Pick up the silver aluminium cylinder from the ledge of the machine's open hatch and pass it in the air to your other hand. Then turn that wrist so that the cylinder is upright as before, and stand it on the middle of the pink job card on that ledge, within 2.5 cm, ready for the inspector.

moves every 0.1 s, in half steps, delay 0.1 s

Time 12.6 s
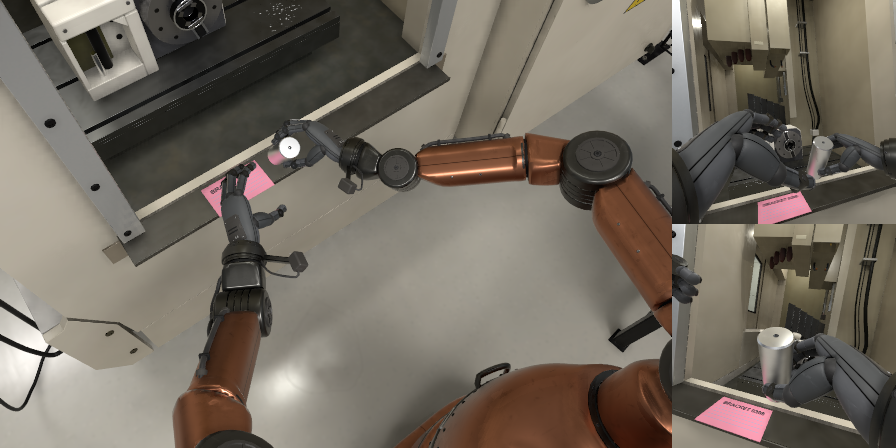C562 R479706394416554493459447574032t513518604i518561605m504562605r490557602e601675368 L474689371536549579557556440070t513502604i518420605m503419605r490419602e479639257

R494498488504496501500 L502504520
hold
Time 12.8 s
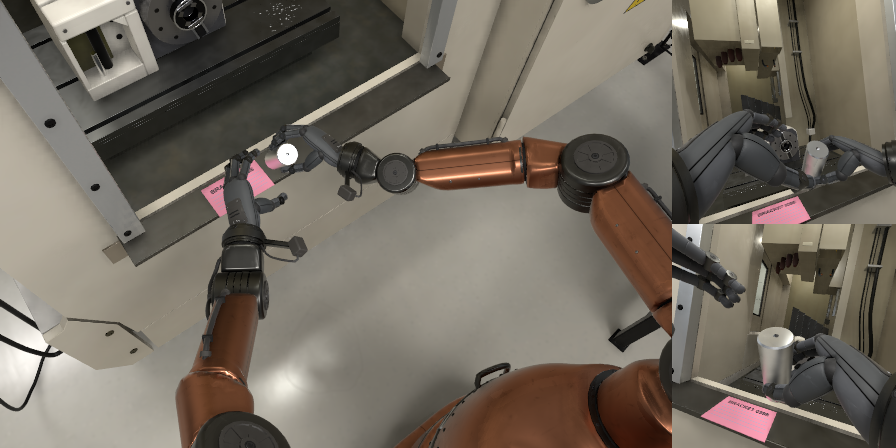C562 R478706393416554493458444572032t513518604i518561605m504562605r490557602e600676367 L474689374537549579556556439070t513502604i518420605m503419605r490419602e479640259

hold
hold
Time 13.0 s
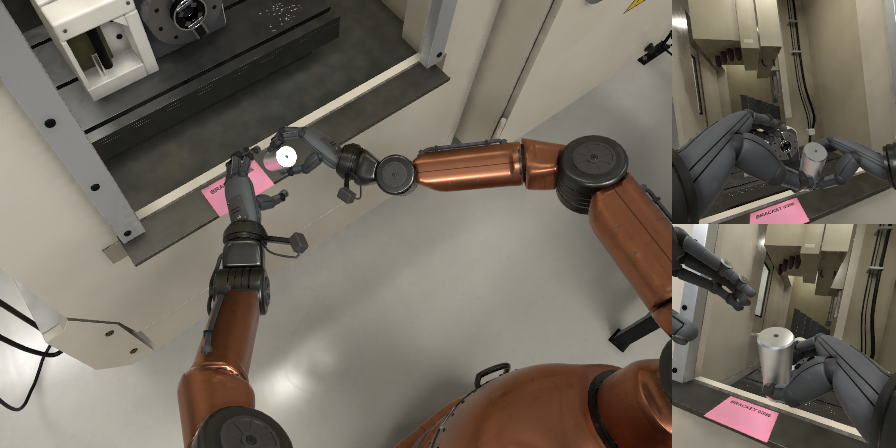C562 R478706393416554492457444571032t513518604i518561605m504562605r490557602e600676367 L474689374537549579556556439070t513502604i518420605m503419605r490419602e479640260

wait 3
R501496498 L501496498
hold
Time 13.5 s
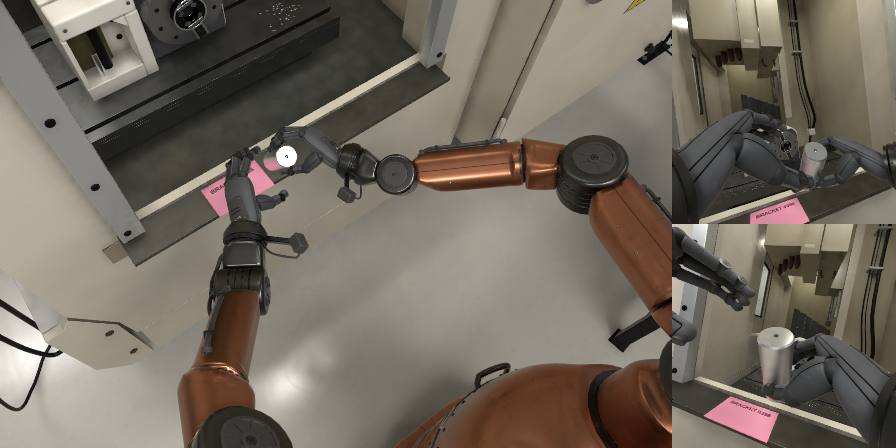C562 R478706393416554492457444571032t513518604i518561605m504562605r490557602e600676367 L474689374537549579557556439070t513502604i518420605m503419605r490419602e479640259

hold
hold
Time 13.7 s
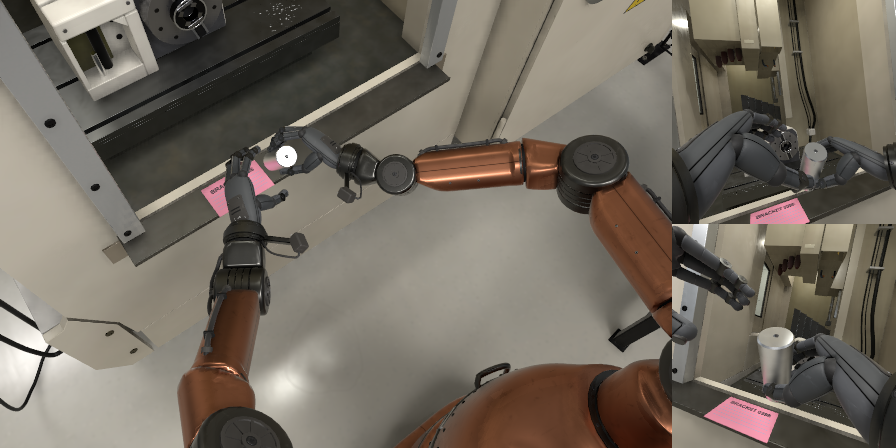C562 R478706392416554492457444571032t513518604i518561605m504562605r490557602e600676367 L474689374537549579557556439070t513502604i518420605m503419605r490419602e479640259

L506510515t500495500i500506500m500505500r500505500
L511522531
L517530546t500495500i500506500m500505500r500505500
